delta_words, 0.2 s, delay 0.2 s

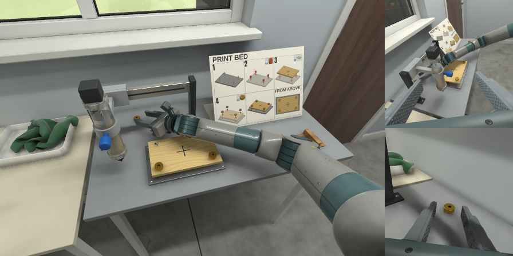R -210 530 611, -78 32 54, 57 -2 82, 51. L -384 182 181, 71 44 55, 62 0 -79, 110. Base. Head -14 44. Camera 573, 0 70 72, 100 0 0

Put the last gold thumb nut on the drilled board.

R left 4 down 7 away 8 cw 1 tipleft 2 L right 0 B500500500
